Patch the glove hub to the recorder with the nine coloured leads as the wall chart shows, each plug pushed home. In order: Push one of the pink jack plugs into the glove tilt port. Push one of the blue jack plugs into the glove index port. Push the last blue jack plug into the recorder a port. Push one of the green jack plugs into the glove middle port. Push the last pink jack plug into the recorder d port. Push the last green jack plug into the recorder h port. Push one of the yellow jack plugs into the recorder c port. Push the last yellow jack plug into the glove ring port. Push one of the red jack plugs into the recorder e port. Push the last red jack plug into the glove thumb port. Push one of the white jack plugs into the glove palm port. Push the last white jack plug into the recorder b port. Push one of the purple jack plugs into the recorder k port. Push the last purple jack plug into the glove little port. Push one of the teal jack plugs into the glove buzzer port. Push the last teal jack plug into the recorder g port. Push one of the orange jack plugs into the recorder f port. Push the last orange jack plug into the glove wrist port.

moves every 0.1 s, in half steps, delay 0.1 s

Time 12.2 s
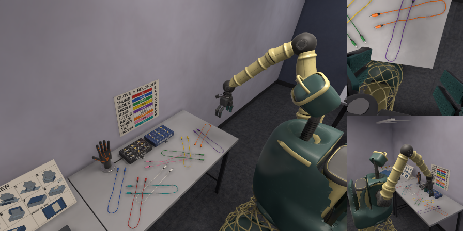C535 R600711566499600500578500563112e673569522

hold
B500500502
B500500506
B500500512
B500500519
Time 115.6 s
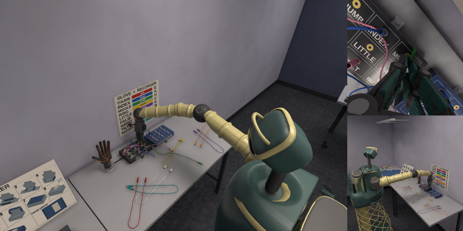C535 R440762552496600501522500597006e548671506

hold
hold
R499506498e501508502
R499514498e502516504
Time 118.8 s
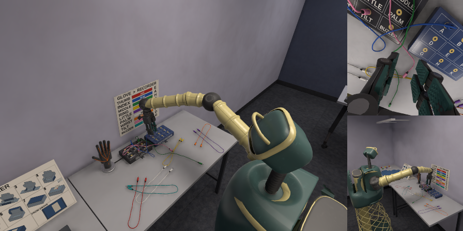C535 R471741547523596487547500588048e564652512

R600496485486520477500
R599506488485518480500
R599518489485518480500
R591534489485518480500
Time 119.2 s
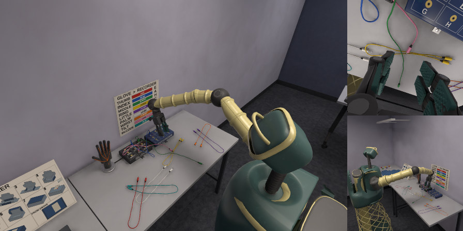C535 R495744544535589472561500579050e577649518

R572552490483518481500e528536521
R551566492485516485500e512550519
R533574497488512487500e503552512
R518570497494508492500e492548508
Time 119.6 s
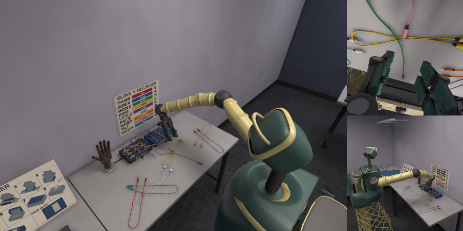C535 R505756543540583461569501573050e581658522

R506564498
R501548497
R500532496
R499516498
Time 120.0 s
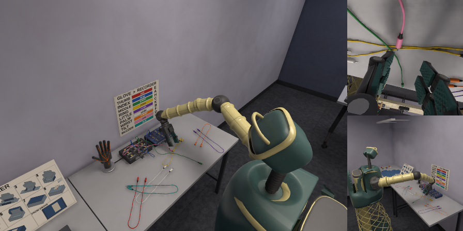C535 R506767543541582460570500571050e578664522

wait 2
R500500500
hold
R495502493500500500484
R491508484500498500500
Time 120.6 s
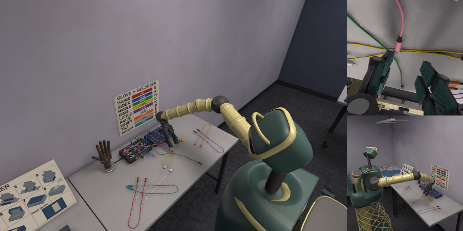C535 R505768543541582460570500571050e578665522

R488512477
R487514475
R491516482
R494522492e496520502
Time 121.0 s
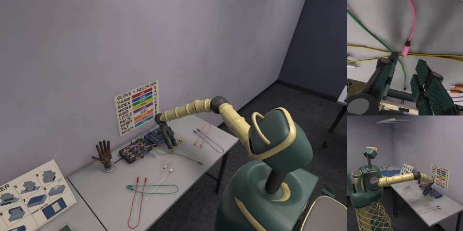C535 R503771538541582460569500572034e575666521

R497524499
R500520500
R499510498
hold
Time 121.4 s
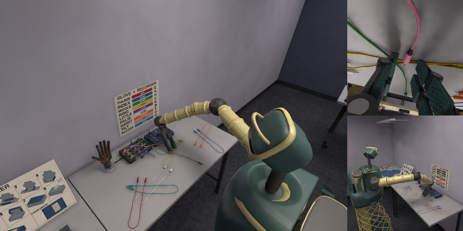C535 R503776538541582460569500572034e575669521

hold
R500500500500498500466
hold
hold
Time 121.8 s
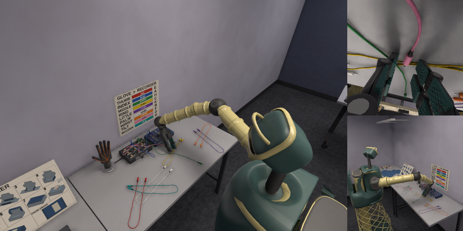C535 R502776538542582460569500573022e575669521

hold
hold
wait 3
R501486497
R499468498
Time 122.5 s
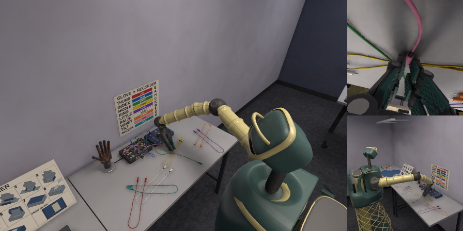C535 R503775538542582460569500573011e575668521

R500446500
R501432497
R511434489e529456503
R523450477
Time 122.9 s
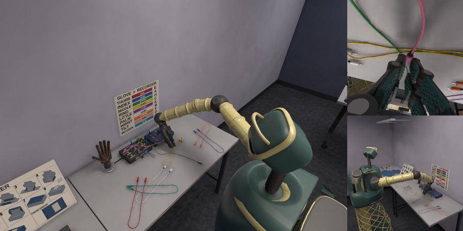C535 R504762537541582461569500573011e579659521

R539472462498502501500
R553488446
R564494435e567466511
R572498427499502498500e572470512
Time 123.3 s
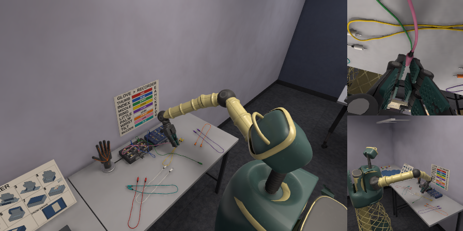C535 R513758528541582460569501572011e592650524

R575506426e569476510
R574514426e562484509
R564532435
R554550447
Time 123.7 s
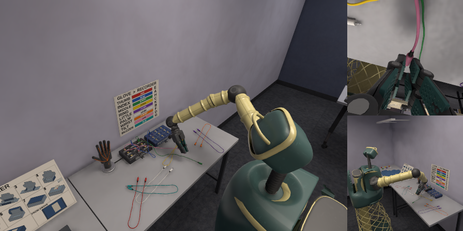C535 R531762510541582460569500572011e605646526

R538558465
R521558478e504530509
R511544489
R503526497500500500523
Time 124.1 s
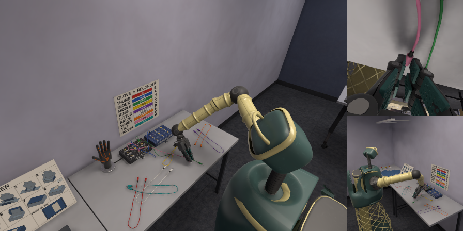C535 R536773505541582460570500572011e606652527

R499512498
hold
hold
hold
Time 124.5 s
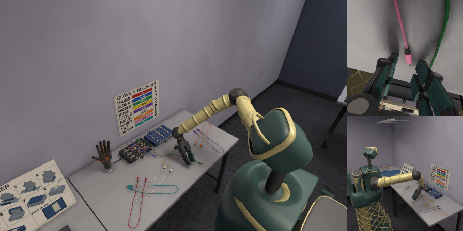C535 R536776505541582460570500572034e605652527

hold
R497478499500500500516
R497458499
R498460501
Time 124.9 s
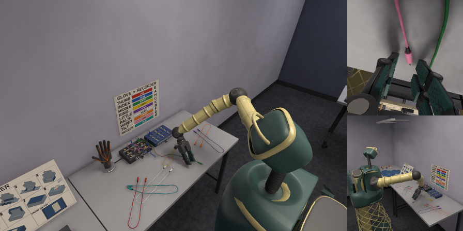C535 R536772505541582460570500572040e606649527

R499472503497500497500
R497476508488500487500e487510501
R492476512481500480500e470522501
R492484516477500477500e457532500
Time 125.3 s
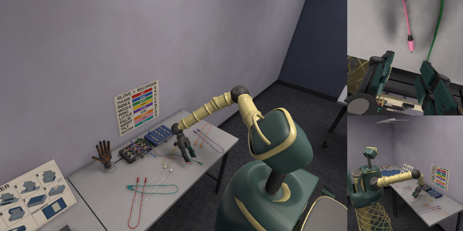C535 R536766506546577455570500572050e604650526

R492492523474500474500e448542500
R493498525473500472500e444552499
R489502526474500474500
R488504524474500474500
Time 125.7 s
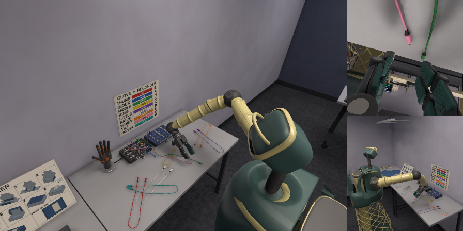C535 R534764511558557442570501571050e592660526

R491506521474500474500
R493516516477500477500e436552487
R496526510482498482500e434540482
R498524505490498487500e450526484
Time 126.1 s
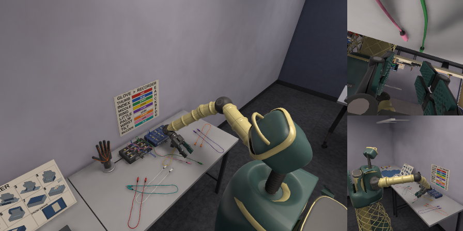C535 R532767516567533433570501571050e579671523

R498516501e469510489
Re487500495
R499502498
R500502500500500500500
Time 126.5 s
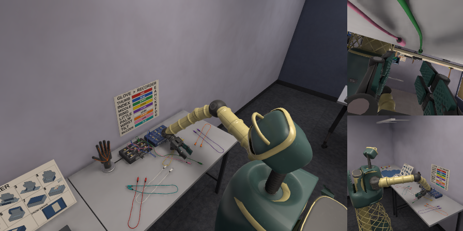C535 R532769516568530433570500571050e575672522

hold
R501500497500498500492
R498504490500486500500e467486483
R494510481500474500500e437478468
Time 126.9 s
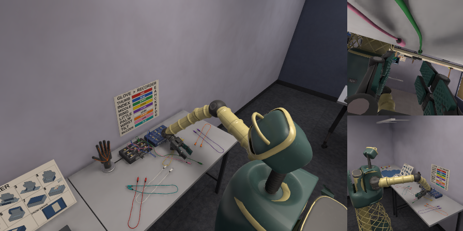C535 R532770516569530434569500573043e572671521

R492512475500468500500e429474460
R496512474501466502500e429474458
R496512476501466502500e426472452
R497514477500468500500e432474450
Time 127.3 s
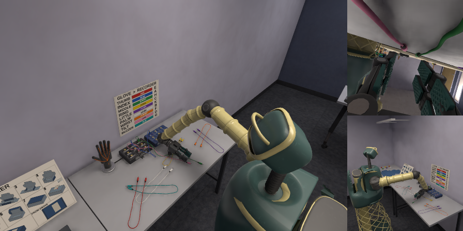C535 R531773511583530453549501587042e557666511

R501516482500480500500e459488469
R509518485e488502492
R510514494
R506512498
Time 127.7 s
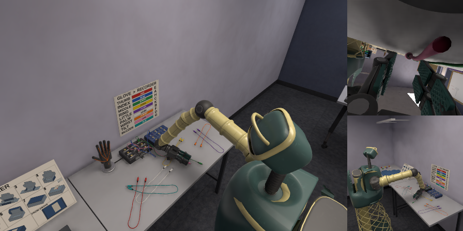C535 R532777508588530463539501592042e551665507

hold
hold
hold
hold
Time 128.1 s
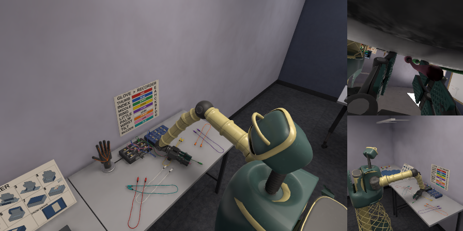C535 R532777508588530463539500592042e551666507

R499502498501500502490
R499502498501500502490
R500502500500500500490
R502502499500500500490
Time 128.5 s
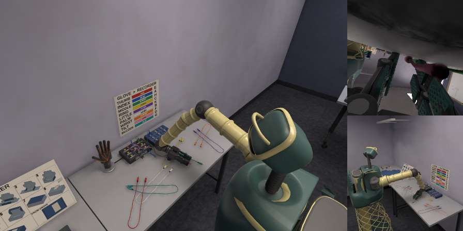C535 R532777507588530463539500592030e551665507

R503502501500500500490
R502502499500500500490
R502502499500500500491
R499502498501500502493
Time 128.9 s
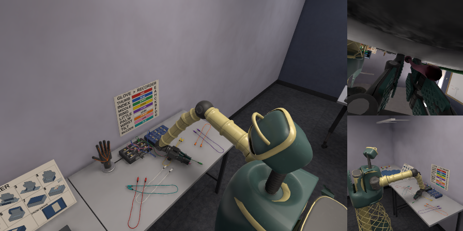C535 R532777507588529463538500592012e551665507

R499502498501500502494
R499502498500500500494
R500500500500500500494
R500490500
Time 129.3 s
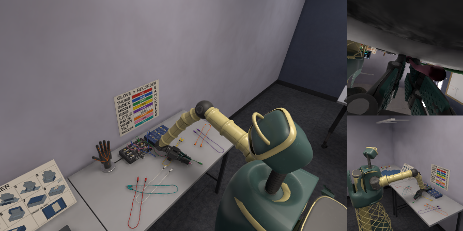C535 R532777507588529463538500592011e551665507

R500474500501500502500
R496448502503502507500
R493428505505502513500e534424503
R485416515509504522500e548412506
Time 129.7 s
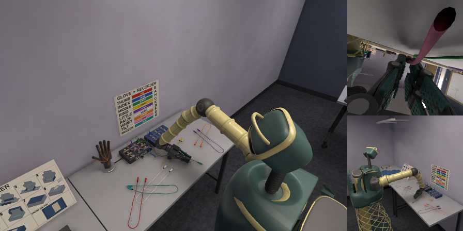C535 R532769508587534463539500592011e555654507

R474414526512504530500e553406502
R461416538513504531500e549416497
R451422544514504529500e541432494
R444428549514504529500e534446494
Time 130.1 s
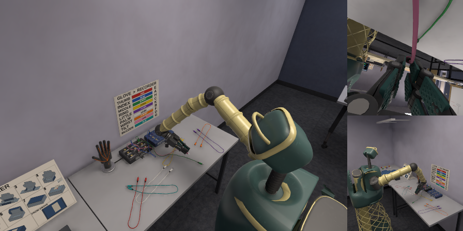C535 R524749516574558466541500591011e566636507

R441436552514504529500e530456494
R441454557515506531500
R437472558516506533500
R437490558517504532500
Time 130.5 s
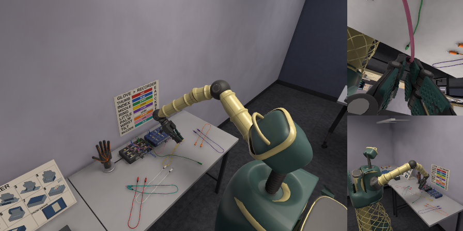C535 R512738526560574470544501590011e570629507

R433500558518504534500e509500505
R432504556518504534500e510506509
R433506558518504534500e507506506
R433510558520504533500e505508507
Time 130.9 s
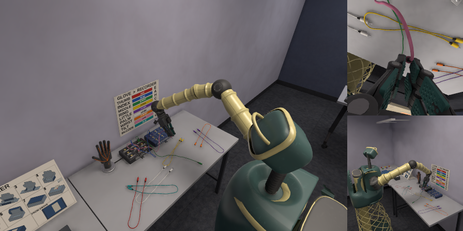C535 R497738539539590479547501588011e571631508

R435510557520504533500
R433510558520504533500
R433508558520504533500
R434510555520504533500
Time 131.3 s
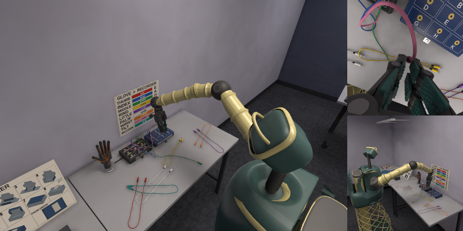C535 R482739552515598491550500587011e571633509

R441512550520504533500e511512511
R454520541520504533500
R465528532520504533500
R478546515521504530500
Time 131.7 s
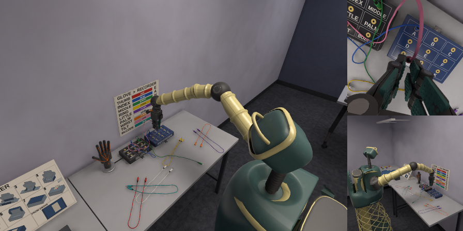C535 R470742563491599505553500585011e573635511

R491560504518504527500
R499566498511502517500
R504564498505500507500
R501548497
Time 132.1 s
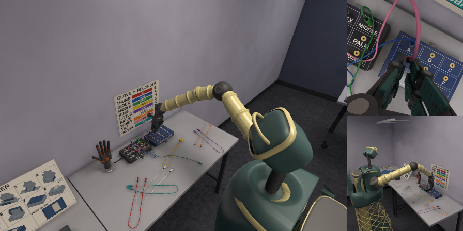C535 R468754564476596516554500584011e573637512

R502528499501500502500e500516506
R504510498e504508505
R501504497e501504502
R499500498
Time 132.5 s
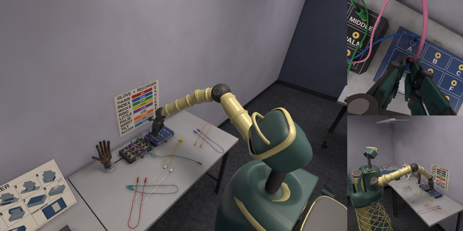C535 R468760564474595516554500584011e573639513

hold
hold
R499506498
R498514496
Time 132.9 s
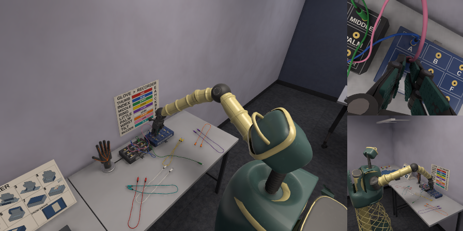C535 R468760564474595516554500584011e573639513

R498516496
R499510498
R500508500
R500508500
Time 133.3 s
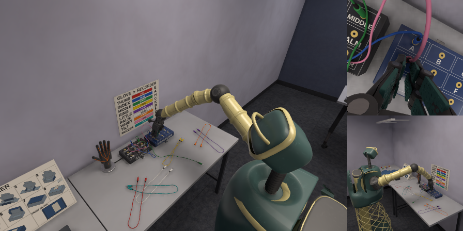C535 R468763564475595516554500584011e572641513

R499508498
R499506498
hold
hold
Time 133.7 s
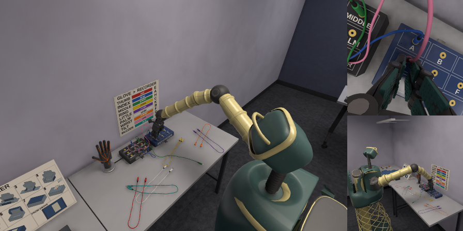C535 R468764564475595516554500584011e572641513

hold
hold
R499506498
R499514498
R499520498
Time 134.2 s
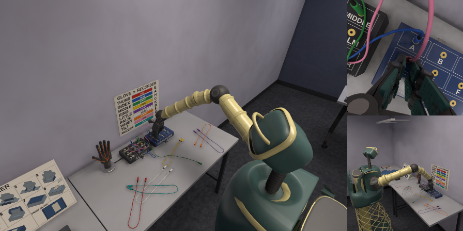C535 R468765564475595517555500584011e571642513

R499520498
R499520498
hold
R499514498
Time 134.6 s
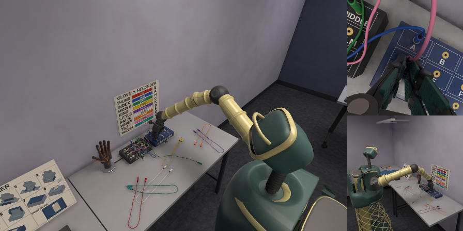C535 R468767564474595517555500584011e571643513

R499510498
R499504498
R499496498
hold
